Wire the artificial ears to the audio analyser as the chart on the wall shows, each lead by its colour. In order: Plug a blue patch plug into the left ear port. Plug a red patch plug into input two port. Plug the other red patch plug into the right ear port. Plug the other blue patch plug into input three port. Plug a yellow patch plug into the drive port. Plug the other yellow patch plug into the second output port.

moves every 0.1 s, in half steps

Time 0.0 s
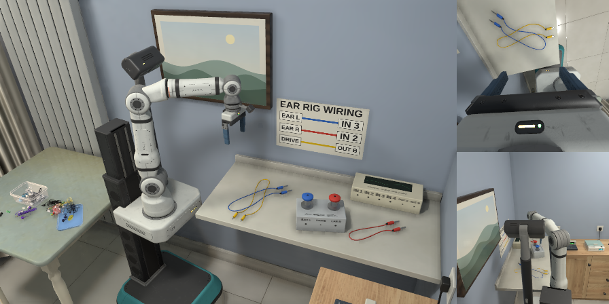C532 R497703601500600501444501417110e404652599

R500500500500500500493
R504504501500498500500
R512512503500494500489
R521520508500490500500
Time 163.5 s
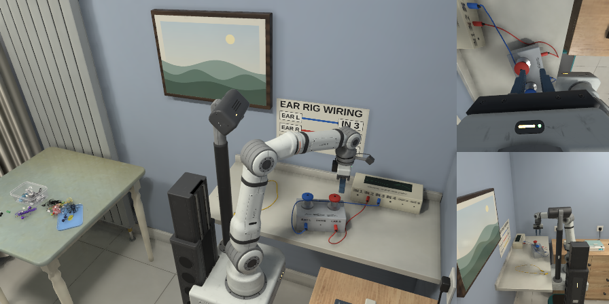C532 R598738548500600501466501406029e514669507

R455494484500538500504
R454496486500538500500
R454496486500536500500
R459496489499532502497
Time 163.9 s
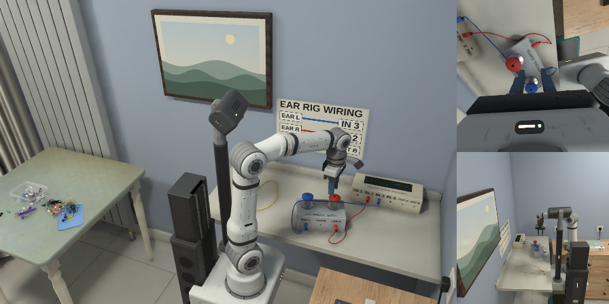C532 R589738544500600501442501419033e506668503

R465498491499530502500
R470500494500524500500
R476500496500520500500
R482500497500516500500
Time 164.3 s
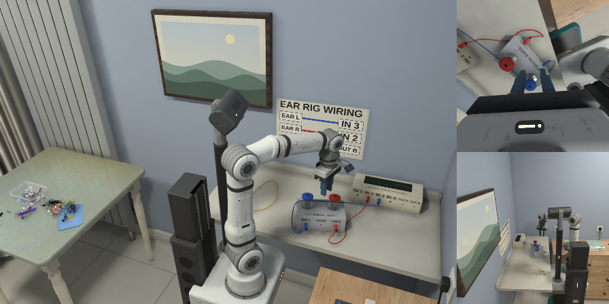C532 R583737543500600501429501430030e500668500

R488500497500510500500
R494500498500506500500
hold
R500500500
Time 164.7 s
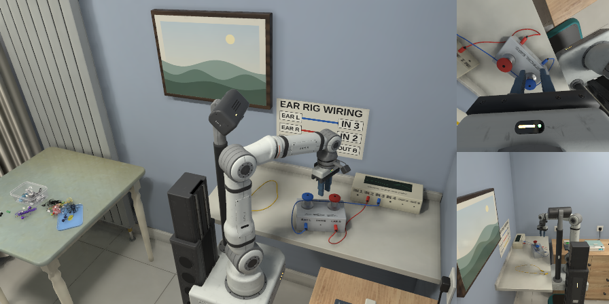C532 R581737542500600501424501435030e499668499

hold
hold
hold
B498500500
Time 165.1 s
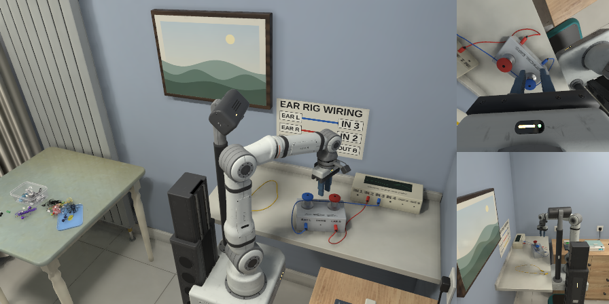C532 R581737542500600501424501435030e499668499

B493500500
B485500500
B477500500
B469500500
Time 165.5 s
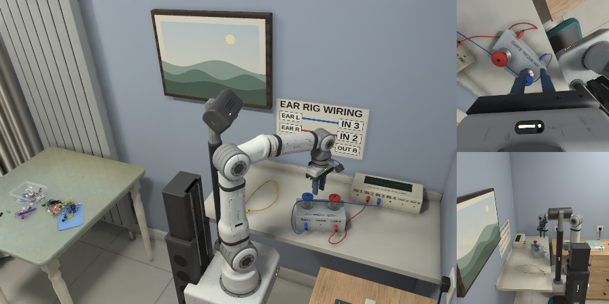C532 R574737545500600501424501435030e493668502

B463500500
B456500500
B451500501
B447500501
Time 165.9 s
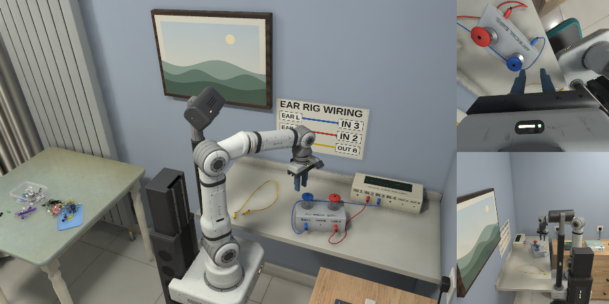C532 R560737552500600501424501435030e477668509

B444500501
B442500501
B441500501
B442500501
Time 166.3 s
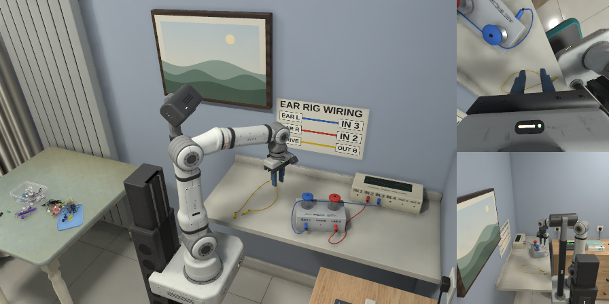C532 R535737563500600501424501435030e456668518

B444500501
B448500501
B452500502
B458500502
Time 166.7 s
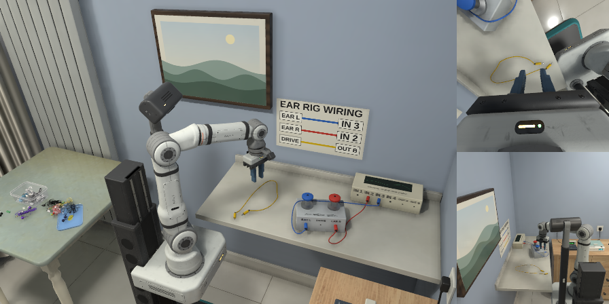C532 R516737571500600501424501435030e436668527

B464500502
B472500502
B480500502
B488499502
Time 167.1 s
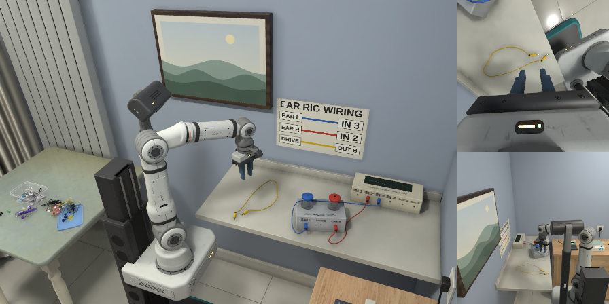C532 R506737576500600501424501435030e425668532

hold
hold
hold
hold
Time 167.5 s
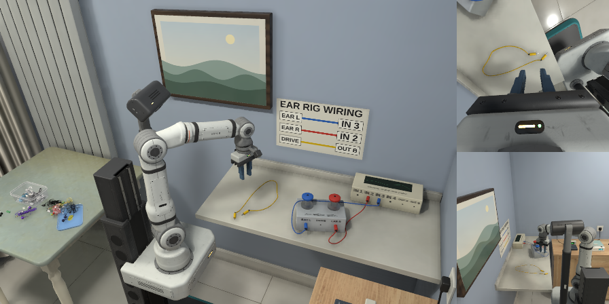C532 R506737576500600501424501435030e424668533

R500502500500504500500 B500500500
R500504500500508500500
R499508502500512500500
R499510502500516500500
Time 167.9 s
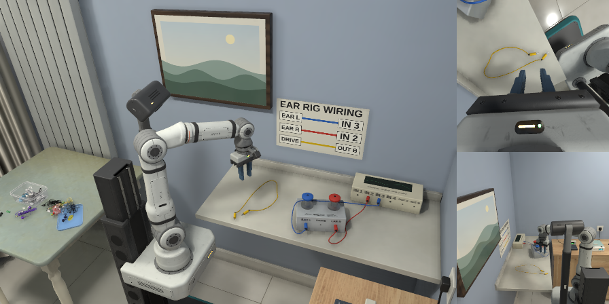C532 R506739576500600501420501440030e424668533

R499512502500522500500
R499516504500526500500
R501520504500530500500
R503524505500534500500
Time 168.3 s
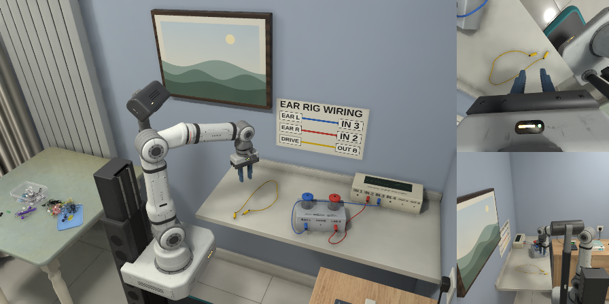C532 R506742577500600501410500457030e425668533

R501526502500536500500
R499528502500536500500
R498530501500536500500
R499530504500536500500
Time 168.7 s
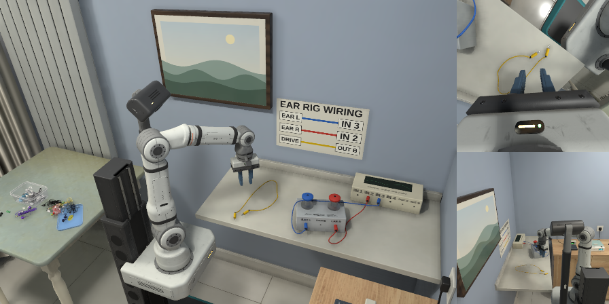C532 R506748577500600500402500481030e426668534

R499530504500536500500
R499532504500534500500
R499532504500534500500
R499534502500536500500
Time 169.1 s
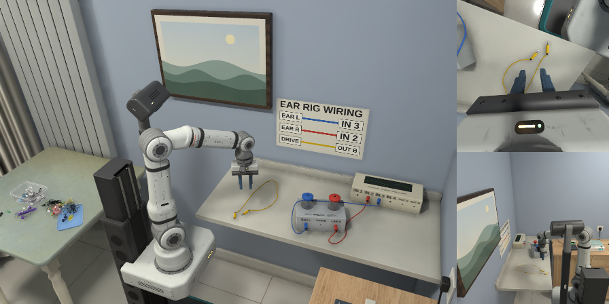C532 R505755578500600500400500507030e428668535

R499534502500536500500
R498534501500536500500
R498534501501536498500
R499536502501536498500
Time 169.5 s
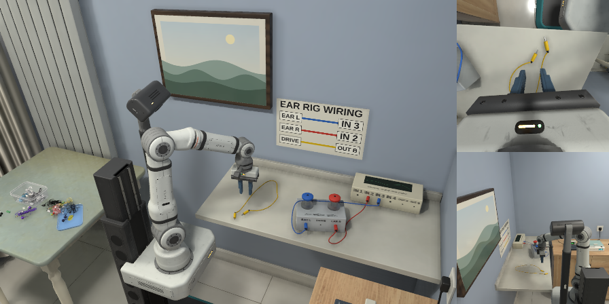C532 R505762578501600500405501533030e430668536

R499536502500534500500
R499538502500534500500
R500540500500536500500
R498542499500536500500
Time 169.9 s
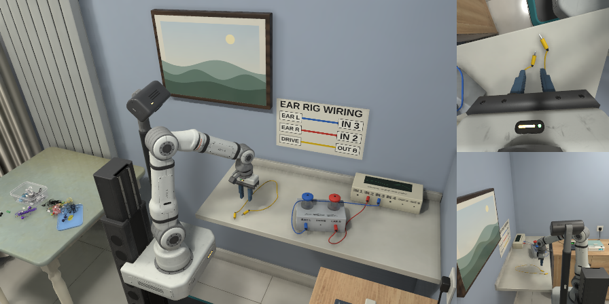C532 R505769579501600500415501553030e433668538

R498540499500532500500
R498536501500528500500
R498530499500524500500
R500524500500520500500
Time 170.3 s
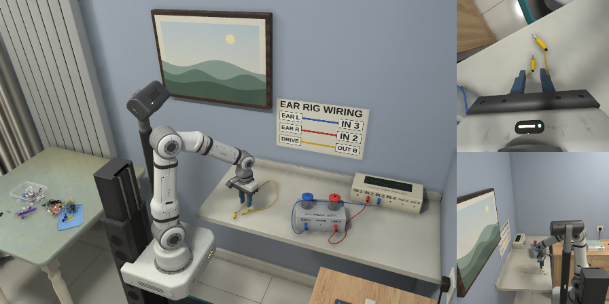C532 R504778579500600500429501571030e436669540

R500518500500514500500
R500514500500510500500
hold
hold
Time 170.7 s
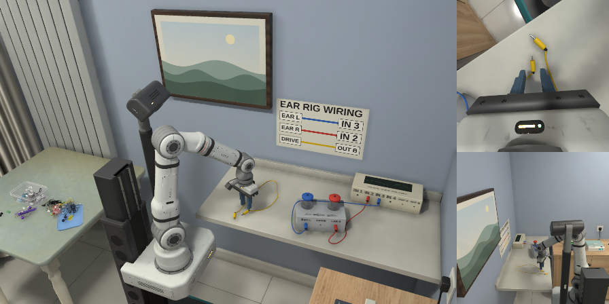C532 R504780579500600500434501575030e438669541

hold
R498504499
R498510501
R498514501
R500518500
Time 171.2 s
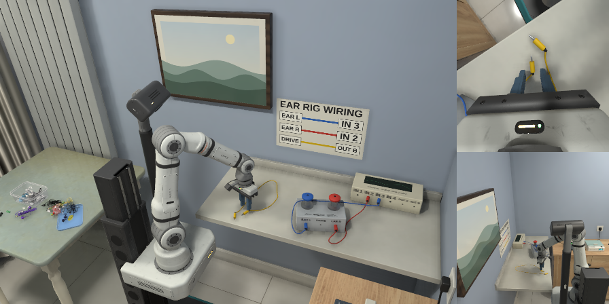C532 R504782579500600500434501575030e439669541

R501524498
R499530498500502500500
R498528499
R498524499
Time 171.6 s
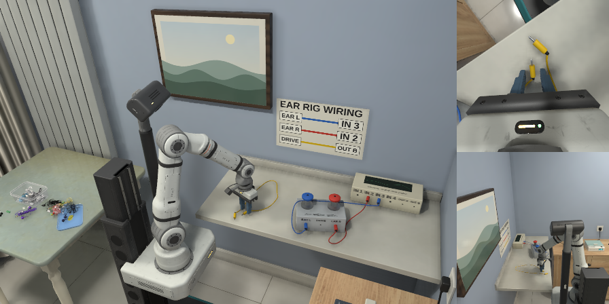C532 R504787578500600500434501575030e442670543

R500516500501500498500
R500512500
hold
R500502500
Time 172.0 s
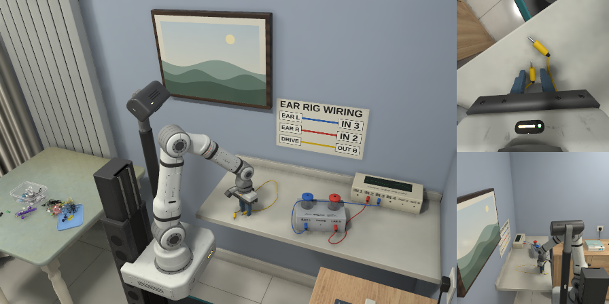C532 R504790579501600500434501575030e443670544

hold
hold
hold
R501500498500500500470
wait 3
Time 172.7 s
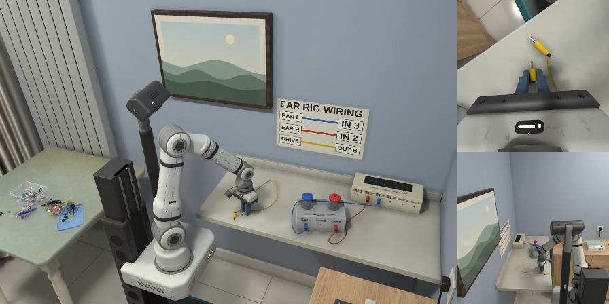C532 R504790578501600500434501575016e443670544

hold
hold
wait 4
R500490500500498500500
R500480500500496500500
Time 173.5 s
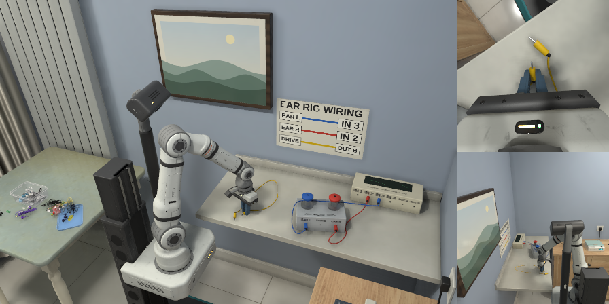C532 R504790578501600500434501575011e443670544

R500468500500492500500
R502460501499488502500
R504458499499478502500
R505464495500470500500
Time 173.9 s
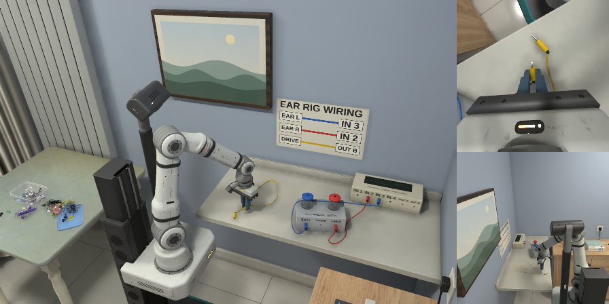C532 R504783578501600500429501570011e439669541

R508472492500464500500
R511476490500464500500
R513482489500462500500
R514484487500462500500
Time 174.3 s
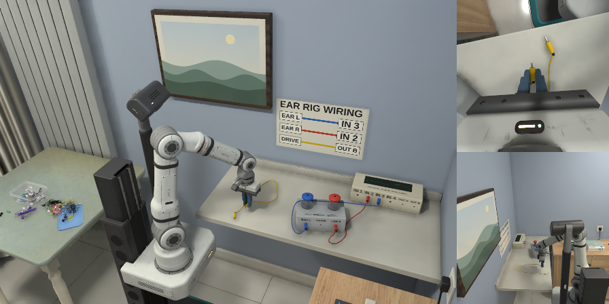C532 R506777576501600500412501547011e437669540

R516484488500462500500
R516486486500464500500
R517488484500464500500
R517490482500462500500
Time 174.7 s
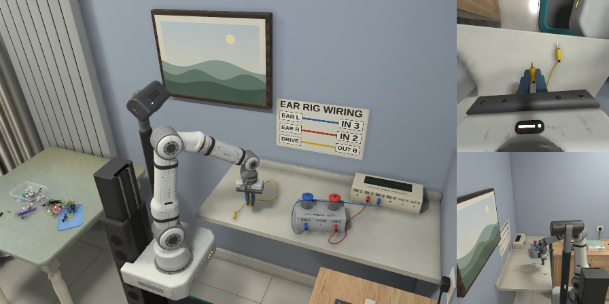C532 R509774574501600500403500525011e437669539

R519490482500462500500
R517492482500462500500
R517492482500462500500
R520492480498464499500
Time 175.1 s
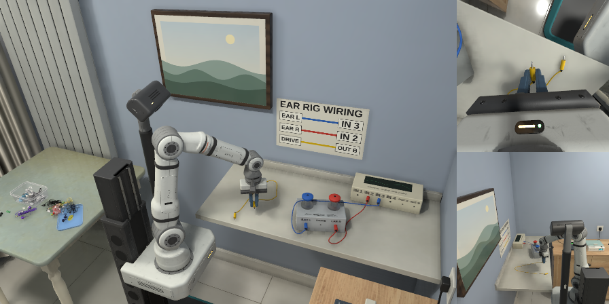C532 R514772570500600501400500494011e438669539

R522492481498464499500
R520494480500462500500
R518494480500462500500
R518492480500464500500
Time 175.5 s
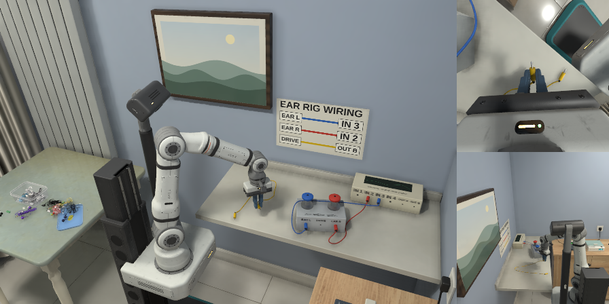C532 R518771566500600501405500468011e440669539

R520492480500464500500
R520494480500462500500
R518496478500462500500
R519494476500462500500
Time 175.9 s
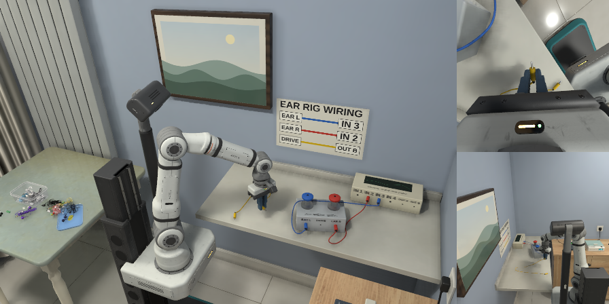C532 R522770562500600501415500447011e442670538

R521494476500462500500
R521494475500464500500
R521494475498464499500
R521494475498462499500
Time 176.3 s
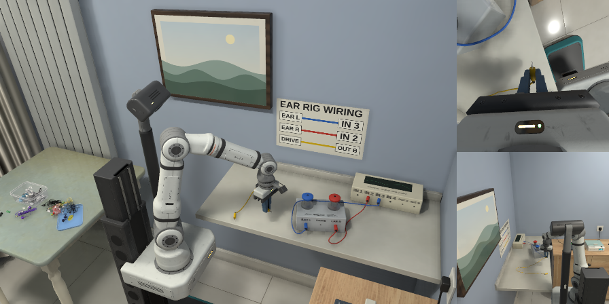C532 R526769557500600501432501426011e444670538

R523494477500462500500
R523494475500462500500
R521494475500462500500
R521496475501464498500
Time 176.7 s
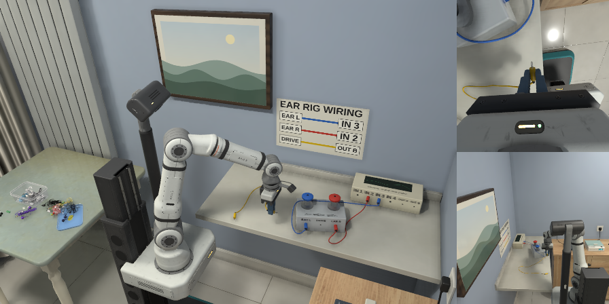C532 R531767552500600501455500411011e447671537

R523498475500464500500
R525498476500462500500
R526498478500462500500
R526498478500462500500
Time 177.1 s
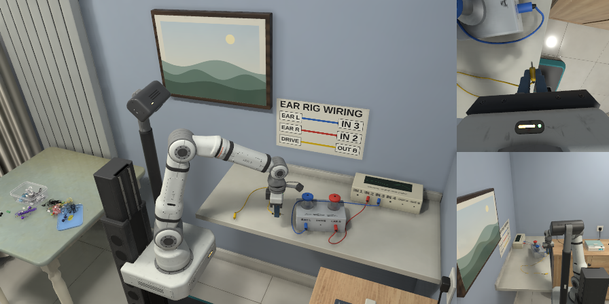C532 R536767547500600501481501402011e451672536

R528500478498464499500
R528500478498464499500
R528498480501462498500
R528498480500462500500
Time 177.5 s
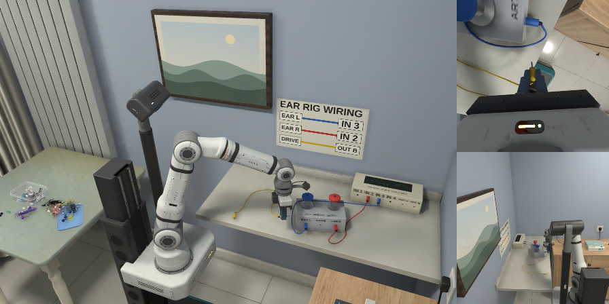C532 R542767543499600501511501401011e456673536

R530500481500462500500
R530500481500464500500
R530500479500464500500
R532500480500462500500
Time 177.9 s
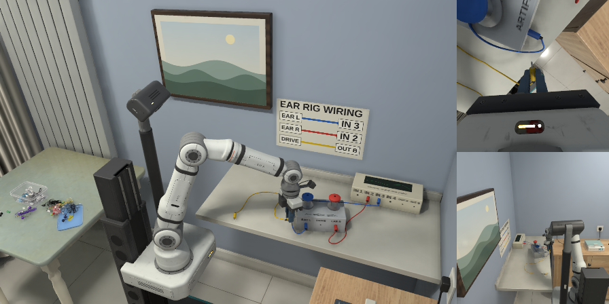C532 R548767539499600501537501407011e461675535

R532502480500462500500
R530500479501462498500
R530500481501464498500
R531500483500464500500
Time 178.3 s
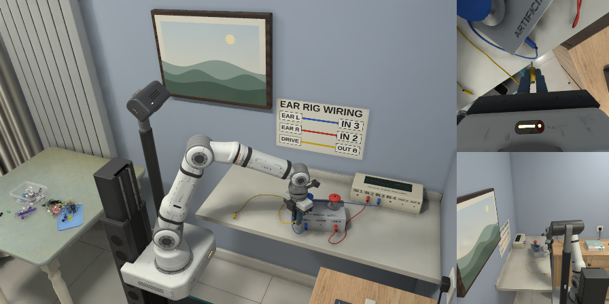C532 R555767535500600501561501421011e467677534

R532500481498462499500
R532498481498462499500
R531498483500462500500
R533500484500464500500
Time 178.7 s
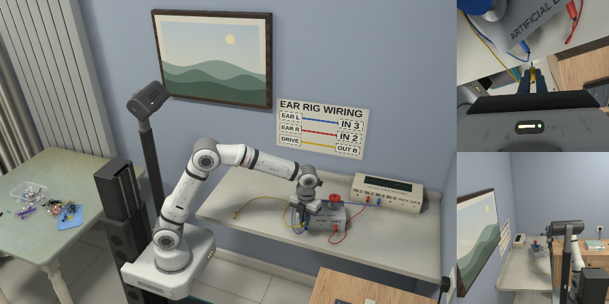C532 R561767531499600500580501440011e473680532

R533502484500464500500
R535500486501462498500
R541510494501462498500
R545520503500464500500
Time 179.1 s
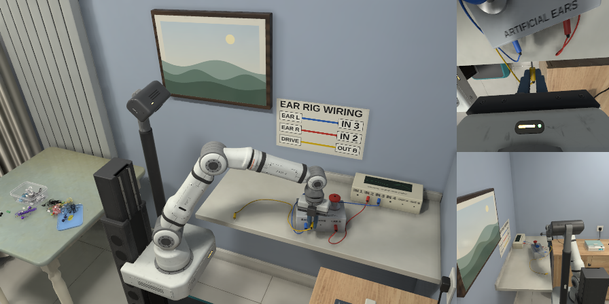C532 R569767529500600500593501463011e479684531

R544526512500470500500
R538524514500476500500
R528518511501482498500
R520514509500486500500
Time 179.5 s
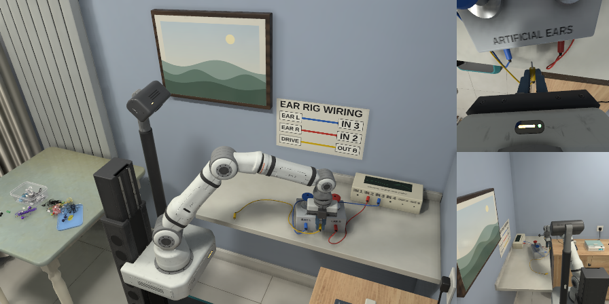C532 R576773531499600500598501481011e487690532

R511506505
hold
hold
hold
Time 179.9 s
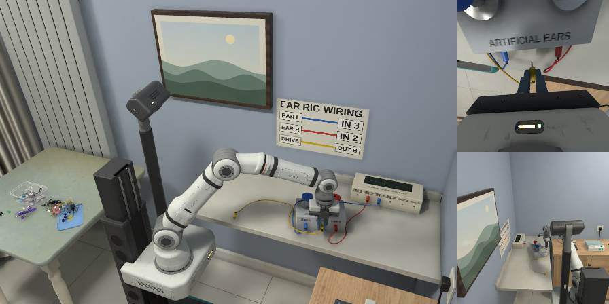C532 R578773532499600500599501484011e488691532

R499504502
R499508504
R500514506
R502518509
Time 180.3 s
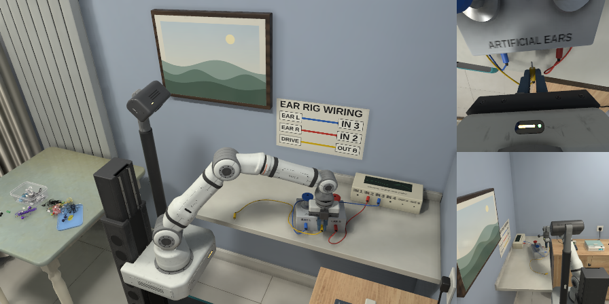C532 R578775532499600500599501484011e489691533

R501522513501500498500
R500524515
R503522513
R503520511
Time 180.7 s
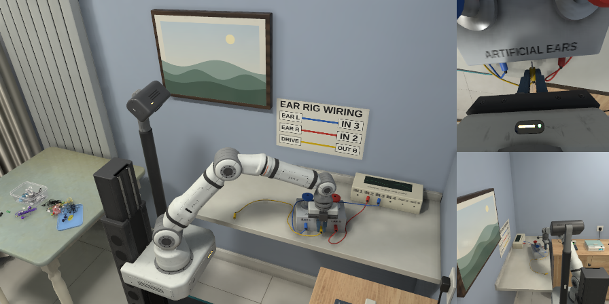C532 R578780535500600500599500484011e490692534

R504514509
R500508508
hold
R499500502
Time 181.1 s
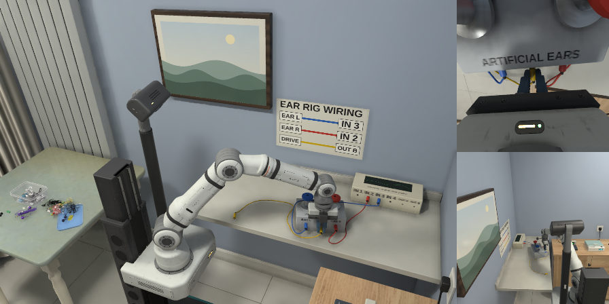C532 R579782537500600500599500484011e491693534

hold
R500500500
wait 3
R498498499
R498498501
hold
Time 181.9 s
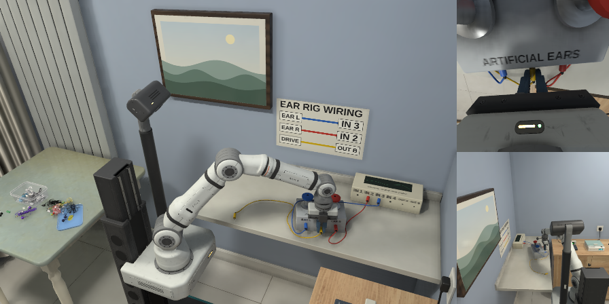C532 R579782537500600500599500484011e491693534

R499500504
hold
R499500504
R501498504
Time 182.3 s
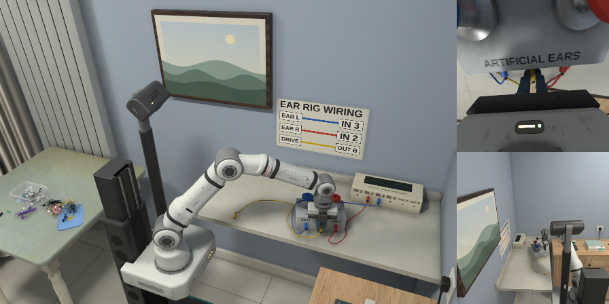C532 R578782537500600500599500484011e490693535

R500498506
R501500504
R501500504
R498500506
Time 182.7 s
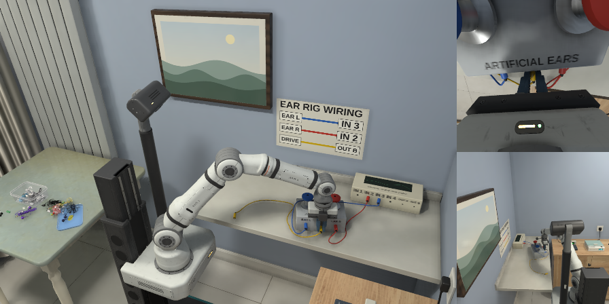C532 R579782538500600500599500484011e491693535

hold
R499500504
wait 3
R499500504
R498500506
R500500508
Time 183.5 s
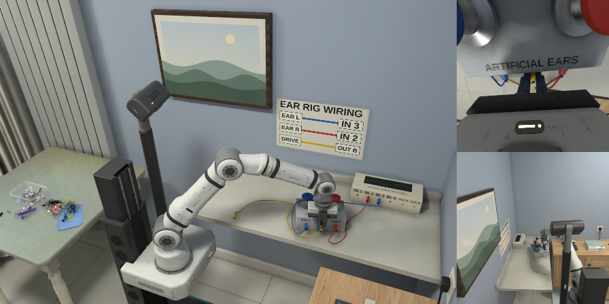C532 R579782539500600500599500484011e491693535

R499500512
R499500512
hold
R499500510
